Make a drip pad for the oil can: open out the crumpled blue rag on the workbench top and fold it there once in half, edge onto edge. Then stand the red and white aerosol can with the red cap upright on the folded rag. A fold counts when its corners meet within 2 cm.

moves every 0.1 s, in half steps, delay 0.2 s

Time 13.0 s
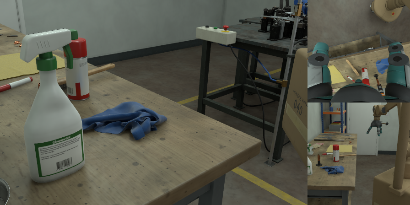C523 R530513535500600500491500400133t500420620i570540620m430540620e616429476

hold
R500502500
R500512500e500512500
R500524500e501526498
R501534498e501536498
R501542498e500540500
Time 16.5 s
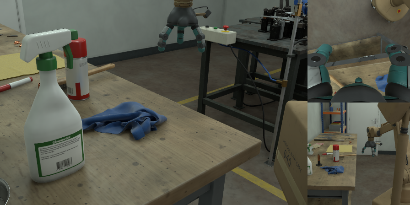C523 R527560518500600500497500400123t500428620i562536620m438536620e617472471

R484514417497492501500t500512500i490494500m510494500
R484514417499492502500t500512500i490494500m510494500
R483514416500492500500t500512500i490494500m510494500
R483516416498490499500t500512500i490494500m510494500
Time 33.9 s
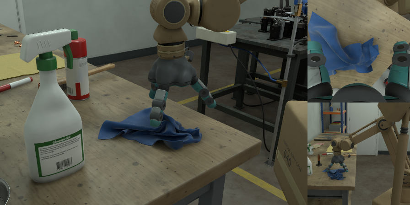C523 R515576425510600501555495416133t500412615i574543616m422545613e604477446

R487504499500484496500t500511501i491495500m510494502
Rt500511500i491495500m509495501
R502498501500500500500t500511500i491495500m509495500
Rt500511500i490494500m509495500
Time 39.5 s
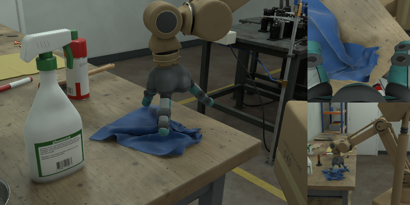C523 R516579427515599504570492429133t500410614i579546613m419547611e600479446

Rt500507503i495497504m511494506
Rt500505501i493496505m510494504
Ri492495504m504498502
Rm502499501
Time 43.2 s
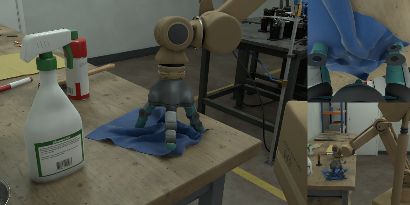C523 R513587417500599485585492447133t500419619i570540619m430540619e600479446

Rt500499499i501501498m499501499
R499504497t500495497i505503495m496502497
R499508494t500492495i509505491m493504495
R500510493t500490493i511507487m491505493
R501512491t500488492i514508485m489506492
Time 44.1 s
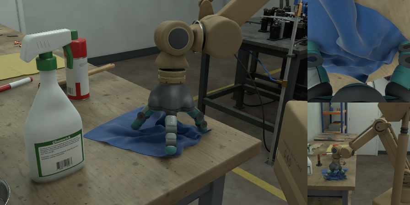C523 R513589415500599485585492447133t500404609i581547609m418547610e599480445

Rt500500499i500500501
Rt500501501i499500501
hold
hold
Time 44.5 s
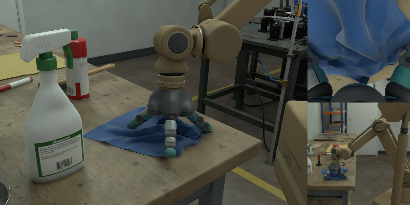C523 R513591414500599485585492447133t500396602i590552601m413550605e598481444

R500476500t500502502i499499502m499500499
R500448500t500506505i496497505m502499502
R503436499t500509508i493496508m505497505
R503442499t500511509i491495509m507496507
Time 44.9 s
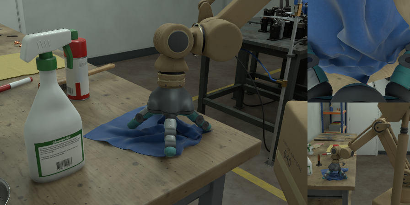C523 R513589414499599485585492447133t500398604i590552602m413550604e599480444

R500464500t500511509
Rt500511508
Rt500511507i509505490m501499501
Rt500512504m503498502
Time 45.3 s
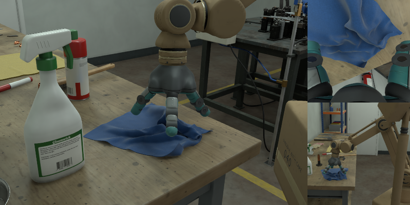C523 R513577414500599485585492447133t500409613i580546612m420546612e605477446

Rt500508502m505497504
Ri507504492m507496505
Rm508495503
Rt500502501i501501498m507496504
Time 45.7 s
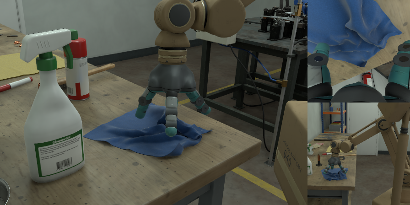C523 R513577414500599484585492447133t500423620i585549608m425543616e605477446

Rt500500499i502501498m502499501
Rt500500499i499499501m502499499
Rt500499499i497498503m502499499
Ri494496506
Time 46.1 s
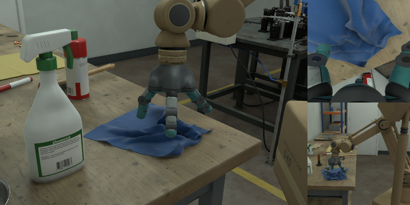C523 R513577414500599484585492447133t500425620i587550605m432539620e605477446

Ri494497505
hold
hold
R508498514512498508500t500502500i498499501m501499500
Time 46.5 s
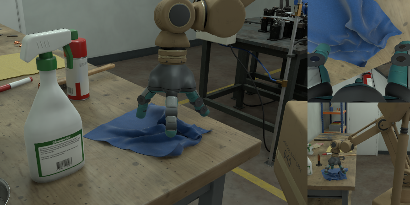C523 R513577414500599484585492447133t500424619i579546613m434538620e605477446

R515500529526498514500t500506501i496498503m504498500
R519498533531498518500t500509500i494496504m507496500
R517498532530496517500t500510501i492496504m509495500
R510498521519498512500t500511500i491495502m510494500
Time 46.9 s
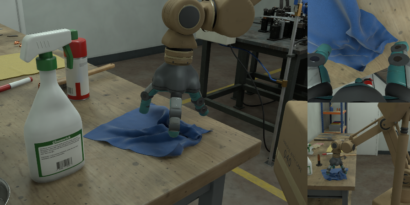C523 R515577418493600497585504448133t500427620i574543617m437537620e608475446

R505500508507500504500t500505500i491495500m504498500
Rt500504500i491495499m504498500
Rt500503500i494496498m503498500
Ri493496499
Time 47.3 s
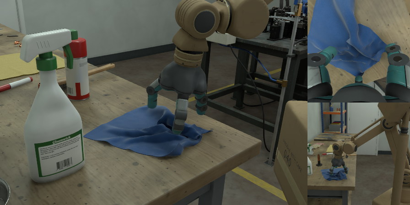C523 R517577421486599507585516450111t500437620i562536621m445532620e612473445

Ri493496499
Rt500503500i498499500m504498500
Rt500501500m501500500
Ri498499500
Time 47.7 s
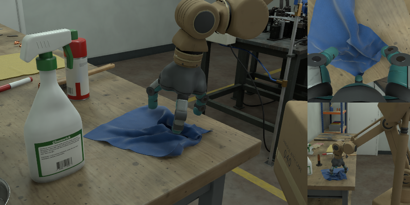C523 R517577421486599508585516450101t500440620i554531620m448530620e612473445

Rt500499500i497498500
hold
hold
R500514500
R500540500
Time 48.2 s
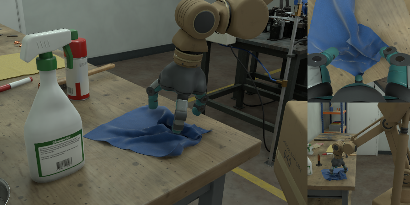C523 R517577421486599508585516450099t500441620i553530620m449530620e612473445

R497548501
R499538502
R502522501
hold
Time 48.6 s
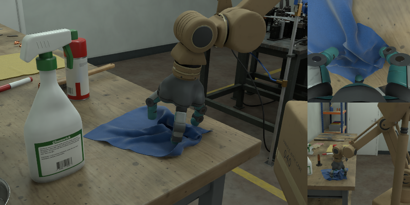C523 R516585421486599508585516450099t500440620i552530620m449530620e608475444

hold
R498502499t500498500i502501500m497502500
R494502498t500494500i505503500m493504500
R494502498t500491500i509505500m489506500
R494502498t500489500i513507499m485508499
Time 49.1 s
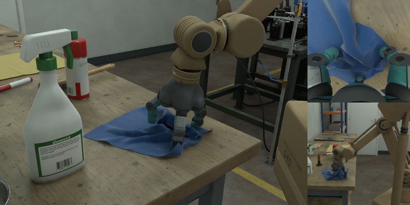C523 R517587421487599508585515450099t500440620i552530620m449530620e606476444

R494502498t500488500i516509498m483510497
R493502500t500488500i518510496m483510495
R494500501i515509494m491505498
R496498500t500495499i507504497m500500501
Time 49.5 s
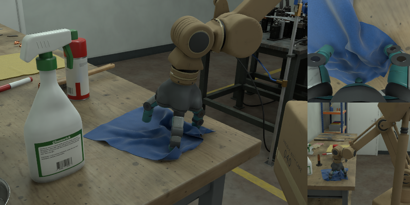C523 R515587421487599508585515450126t500428620i564537620m435538619e605477443

R494498498i497499502
R494498498i494496504
hold
Ri496498502m502499501
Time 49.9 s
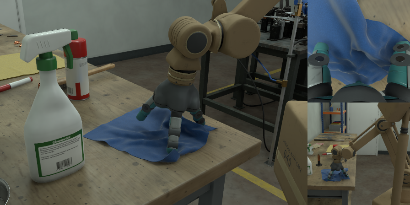C523 R514587421487599508585515450133t500420619i576544615m427542618e605477443

hold
hold
R497504501t500497498i502501498m497501498
R492508502t500493496i506503496m494503496
R489508502t500490494i509505493m491505493
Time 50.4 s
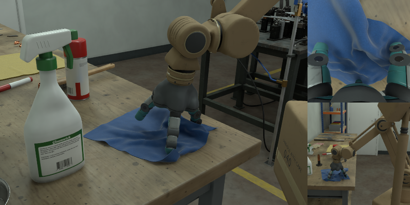C523 R513587421486599508585516450133t500419619i570540619m430540619e604477443

R489510502t500489493i512507491m488507490
R492512502t500489492i514508487m486508487
R492512502t500489491i515508484m485509484
R491510504t500490490i513507482m486508482
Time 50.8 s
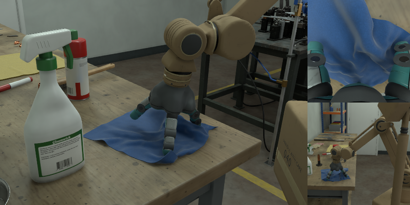C523 R511589421487599507585515450133t500410614i578545613m422545613e602478443

R491506504i506503493m494503493
R494504501i500500499m499501498
Ri499500501m500500499
Rm500500501
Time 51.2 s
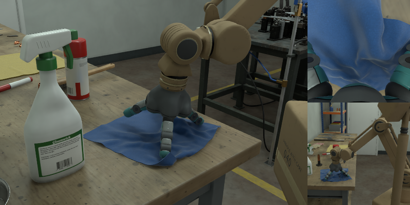C523 R510591422487599508585515450133t500398604i590552600m410552602e600480442

hold
Rt500499500i500500501
R500482500t500505505i497498504m502499503
R500458500t500509508i494497507m505497505
R502442501t500510509i492495509m507496508
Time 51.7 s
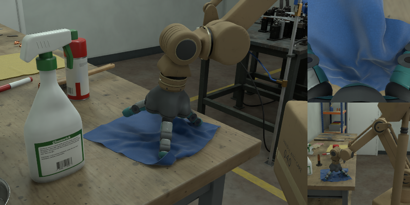C523 R509591421487599507585515450133t500398603i589552602m412551603e600480442

R502438501t500510508i492495508m508496508
R500454500t500510507
R500480500t500511507
Rt500511505i496498503m503498502
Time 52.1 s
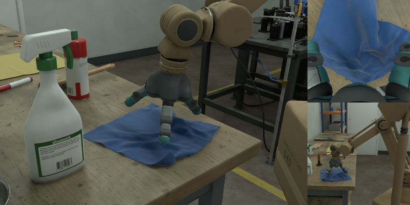C523 R509580422487599508585515450133t500408612i583548610m418548610e606476444

Rt500508504i494496505m506497504
Ri491495507m508496506
Rt500504501i490494506m509495506
Rt500503500i493496504m510494505
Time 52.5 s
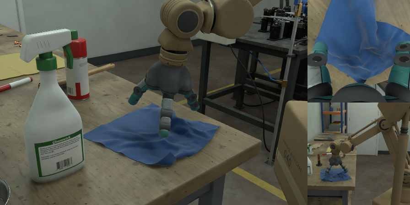C523 R509577422486599508585516450133t500420619i578545614m422545614e607476444

Ri494496502m506497503
hold
Rt500499500m502499500
Rm501499500
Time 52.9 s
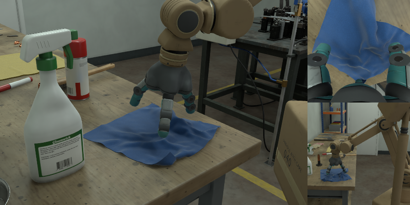C523 R509577422486599508585516450133t500424620i567539620m432539620e607476444

Rt500498500i501501500m500500501
Rt500497500i503501500m498501500
Ri503502500m498501500
Rt500498500
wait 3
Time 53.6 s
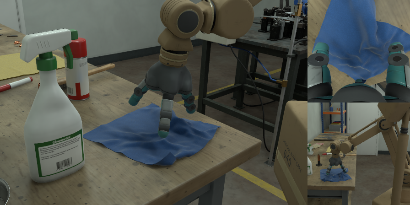C523 R509577422486599508585516450133t500420620i570541619m431540620e607476444

R502500511494512498500t500501500
R507500523488526497500t500504500i496498500m503498500
R509498527486532496500t500507500i493496500m506496500
R509498527488532497500t500510499i491495499m509495499
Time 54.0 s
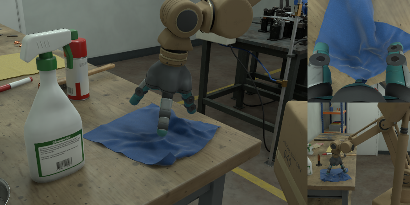C523 R510577423488599505582513444133t500420620i570540620m431540620e607476445

R509500527488530497500t500511499i492496498m509495499
R509500527485530498500t500511499i492496499m508495499
R507498526485530498500t500510500i492495500m509495500
R507498526486530496500t500511500i491495500m509495500
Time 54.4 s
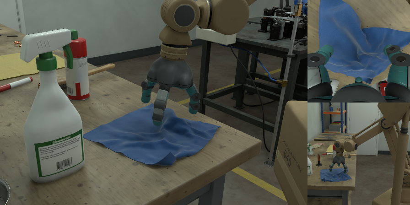C523 R512577429490600498566505425115t500432620i559534620m441534620e608475448

R509500527486530496500t500506500i491495500m504498500
R507500526488528497500t500505500i496498500m504498500
R505498518492518497500t500501500i499500500m501500500
Rt500504500i497498500m505497500
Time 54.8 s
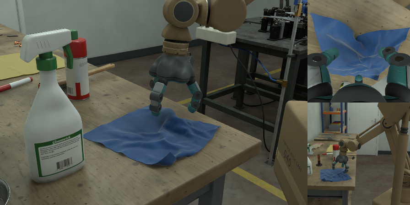C523 R513577435491599489547494412095t500443619i550529620m449530620e610474451

R500500500t500502500i499499500m501499500
Rt500501500
R501504498i499500500m501499500
R501524498
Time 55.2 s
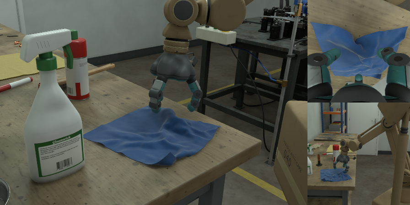C523 R514577436491599487542492410090t500445619i548528620m451528620e610473453

R498546499
R498546499
R500532500
R500516500
